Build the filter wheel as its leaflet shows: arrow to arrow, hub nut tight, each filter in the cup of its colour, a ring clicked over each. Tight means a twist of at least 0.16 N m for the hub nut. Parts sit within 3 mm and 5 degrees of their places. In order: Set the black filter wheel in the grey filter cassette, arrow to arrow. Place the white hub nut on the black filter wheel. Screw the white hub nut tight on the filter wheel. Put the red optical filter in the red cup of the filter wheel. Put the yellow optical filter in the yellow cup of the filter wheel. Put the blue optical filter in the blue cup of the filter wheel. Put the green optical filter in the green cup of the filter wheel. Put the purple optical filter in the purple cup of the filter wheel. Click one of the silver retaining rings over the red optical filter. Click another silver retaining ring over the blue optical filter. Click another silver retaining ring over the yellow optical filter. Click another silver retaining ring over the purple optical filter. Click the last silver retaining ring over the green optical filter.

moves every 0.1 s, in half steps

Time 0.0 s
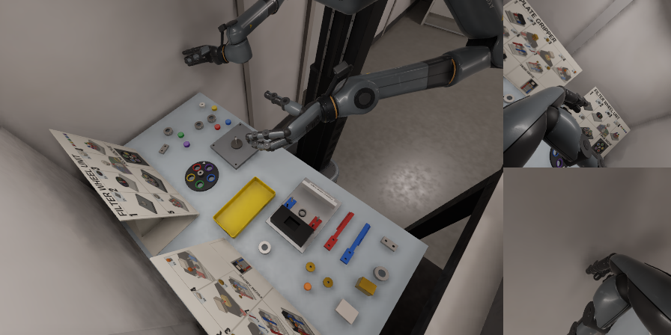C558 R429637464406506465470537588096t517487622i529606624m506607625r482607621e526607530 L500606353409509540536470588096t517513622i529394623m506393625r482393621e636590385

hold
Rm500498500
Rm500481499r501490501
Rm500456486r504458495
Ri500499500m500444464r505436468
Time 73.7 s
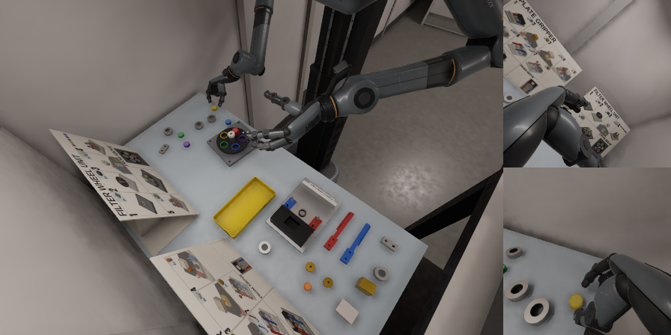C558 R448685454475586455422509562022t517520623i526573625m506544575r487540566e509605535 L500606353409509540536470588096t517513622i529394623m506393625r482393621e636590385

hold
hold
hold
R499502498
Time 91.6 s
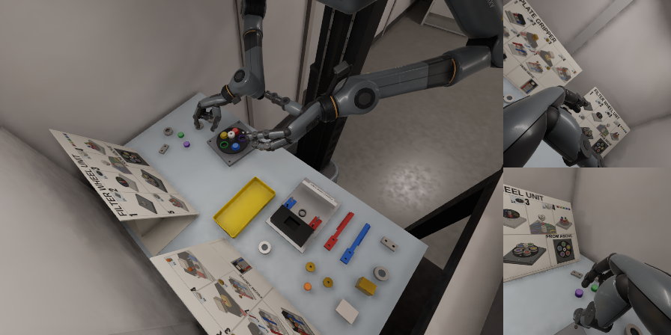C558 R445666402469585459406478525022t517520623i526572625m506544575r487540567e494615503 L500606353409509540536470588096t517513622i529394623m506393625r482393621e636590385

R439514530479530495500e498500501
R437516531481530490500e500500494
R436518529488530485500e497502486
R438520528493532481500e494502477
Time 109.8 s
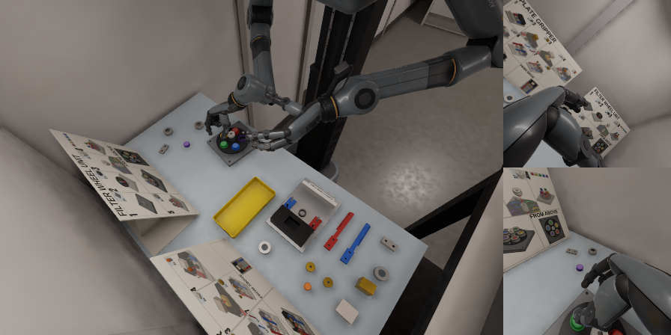C558 R457668395479590461414502551021t517520624i526572625m506544573r487540565e500617489 L500606352409509540536470588096t517513622i529394623m506393625r482393621e636590385

R429508521482518515500e478496514
R411522523486520507500r500500501e469494503
R402532524490522501500e469494492
R407542525493522498500e472492482
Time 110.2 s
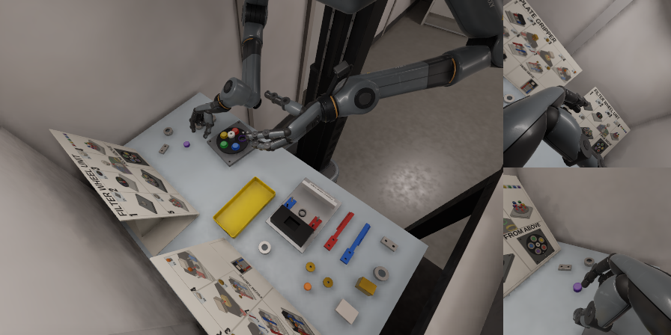C558 R439671399467583456422502563022t517520624i526573625m506543575r487540567e495616489 L500606353409509540536470588096t517513622i529394623m506393625r482393621e636590385

R422544519502518489500
R439544513512514481500
R462542507512508481500
R480540505509504488500
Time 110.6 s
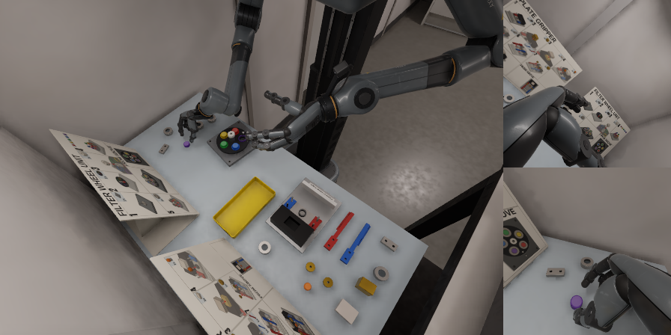C558 R425681402472589464430507571022t517520624i526573625m506543575r487540567e489613481 L500606352409509540536470588096t517513622i529394623m506393625r482393621e636590385

R492526503
hold
R501500502
hold
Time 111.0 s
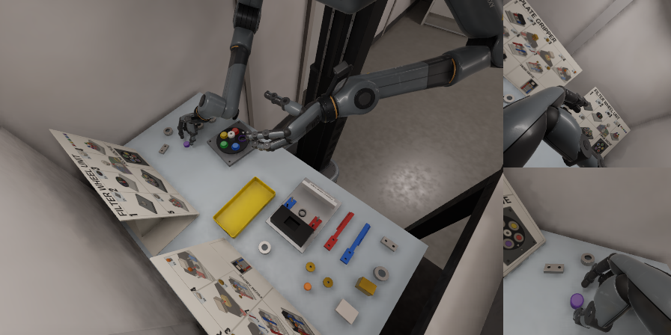C558 R424685403473590466431507572022t517520624i526573625m506543575r487540567e489613478 L500606353409509540536470588096t517513622i529394623m506393625r482393621e636590385

hold
R499502496
R496506495
R495508493499502498500
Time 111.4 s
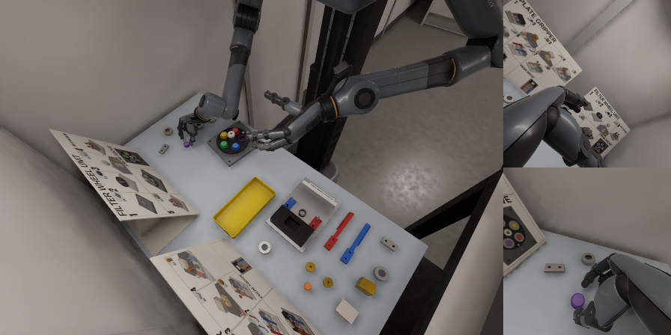C558 R424685402473590465431507572022t517520624i526573625m506543575r487540567e489612478 L500606352409509540536470588096t517513622i529394623m506393625r482393621e636590385

R496508495
R497508497
R497510499
R499510498
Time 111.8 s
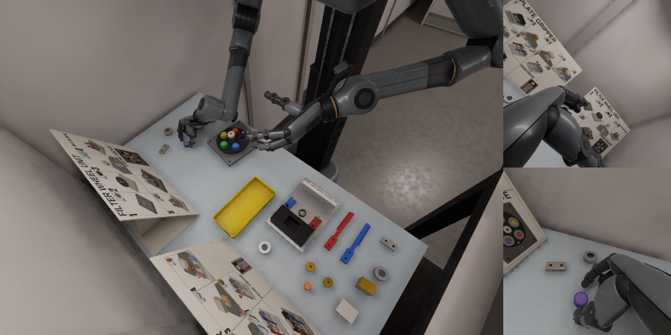C558 R423688401473590466431507572022t517520624i526573625m506543575r487540567e488612475 L500606352409509540536470588096t517513622i529394623m506393625r482393621e636590385

R500510500
R500510500
R500510500
R500500500
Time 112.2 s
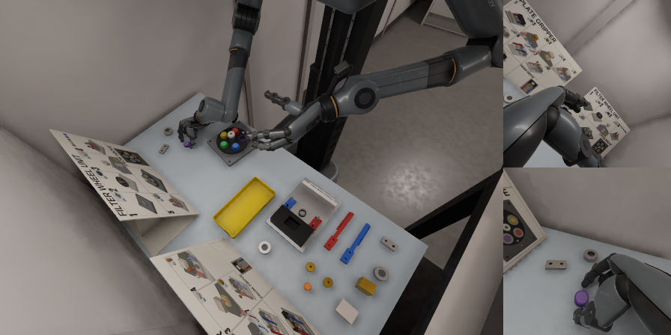C558 R423689401473590466431507572022t517520624i526573625m506543575r487540567e488611474 L500606353409509540536470588096t517513622i529394623m506393625r482393621e636590385

hold
hold
R500500500
hold
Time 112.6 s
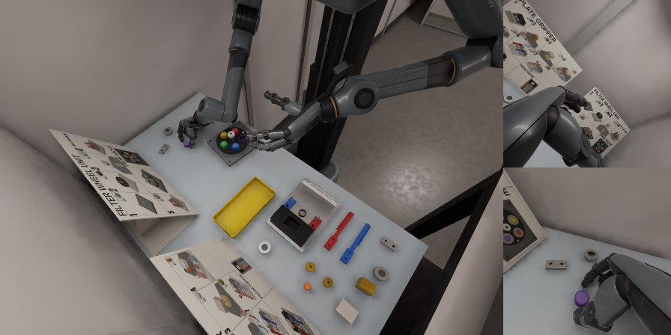C558 R422689401473590466431507572022t517520624i526573625m506543575r487540567e488611474 L500606352409509540536470588096t517513622i529394623m506393625r482393621e636590385

hold
Rt500505500i500495500
R502500499
Ri500494500
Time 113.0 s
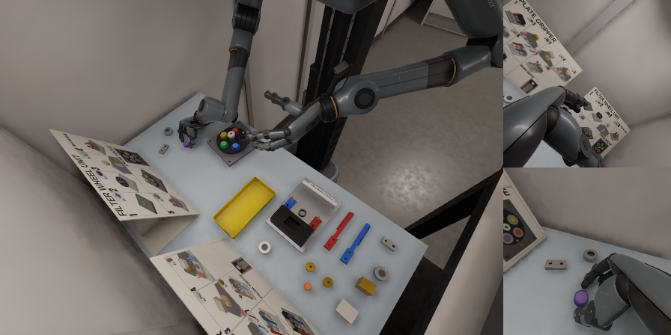C558 R423689401473590466431507572017t517523624i526570625m506543575r487540567e488611475 L500606353409509540536470588096t517513622i529394623m506393625r482393621e636590385

Rt500504500i500494500
Rt499504500i499495500
Ri499494500
Rt499504500i499494500
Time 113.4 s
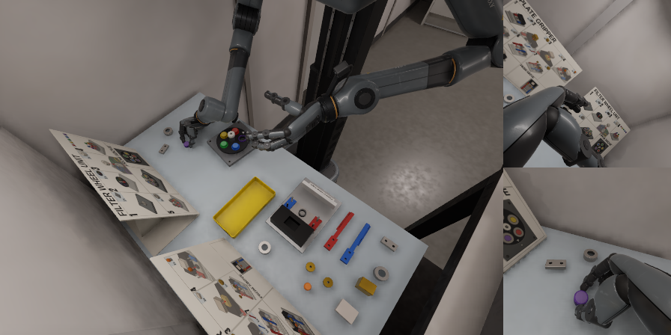C558 R423689401473590465431507572011t517526624i525564625m506543575r487540567e488611475 L500606352409509540536470588096t517513622i529394623m506393625r482393621e636590385

Rt500503499i499496499
Rt501507498i499493497m500500498r500500498
Rt501510497i499490496m500500497r500500497
Rt501507499i499495498
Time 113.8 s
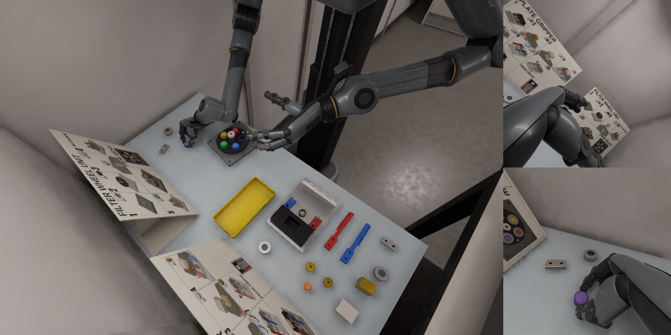C558 R423689401473590465431507572010t517527624i525563625m506543574r487540566e488611475 L500606352409509540536470588096t517513622i529394623m506393625r482393621e636590385

Rt501505499i500496499m500500497r500500497
R500498500m500500497r500500497
R502480499m500500497
R506456500m500500497r500501497
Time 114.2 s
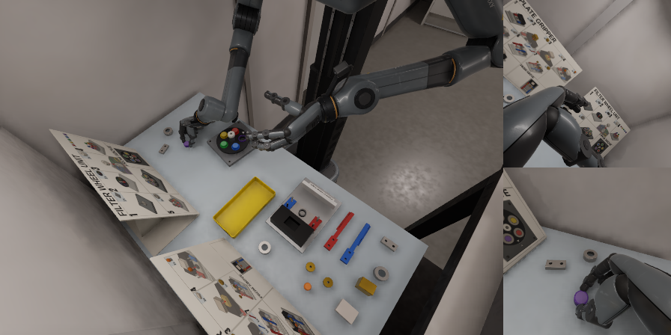C558 R423687401473590466431507572010t516527623i525563625m506544570r487540562e489612475 L500606352409509540536470588096t517513622i529394623m506393625r482393621e636590385

R527434499500498500500
R551424499500496500500t501506499i499494498m500501498
R574430499500496500500t502507499i500493498m500501498r500501498
R589442498500496500500t502508498i499492497m500500497e537512531
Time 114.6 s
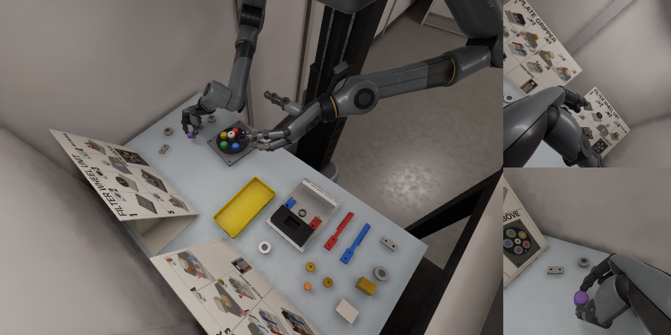C558 R433672401474590465430508571010t516527623i525563625m506544567r487541559e494615483 L500606353409509540536470588096t517513622i529394623m506393625r482393621e636590385

R599456497500496500500t502509498i499491497m500500497r500501498
R600464496501496502500t502511497i499490497r500501498
R604472495500496500500
R607480496500496500500i499490497m500501499
